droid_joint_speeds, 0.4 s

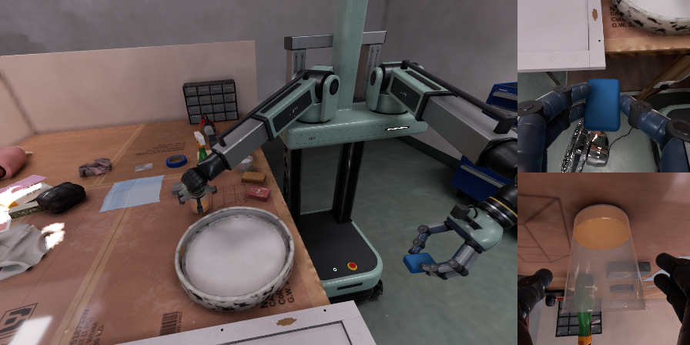R joints 59 71 152 -42 -91 28, 158 -666 72, -70 -12 -71, 17 -98 0, 106, tips 0 -62 145, 12 61 147, -12 61 146. L joints -13 82 226 43 -80 -1, 654 -140 163, -8 -67 -73, -99 12 0, 28, tips 0 23 145, 12 -20 146, -12 -24 146. Torso joints 670. Camera 933 -530 601, -85 12 -51, 17 98 -5

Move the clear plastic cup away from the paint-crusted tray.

[0.00, 0.00, 0.000, 0.00, 0.00, 0.00, 0.38, 0.000, 0.033, 0.000, 0.000, -0.044, 0.001, 0.000, -0.047, -0.001, 0.00, 0.00, 0.000, 0.00, 0.00, 0.00, 0.90, 0.000, 0.000, 0.000, 0.000, 0.000, 0.000, 0.000, 0.000, 0.000, 0.000]
